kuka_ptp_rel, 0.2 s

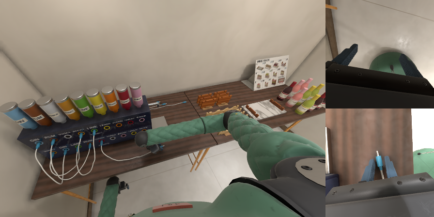R joints 48 33 -92 114 40 -112 164, 522 -118 816, 8 -49 -87, -99 -15 0, 26. L joints -12 5 -6 80 4 -67 6, 439 243 429, 0 0 -100, 0 -100 0, 110. Torso joints 851. Base. Camera 136 -23 1611, 66 -19 -72, -28 -96 0

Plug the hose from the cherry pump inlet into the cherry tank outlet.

R: GRIP(0.3)
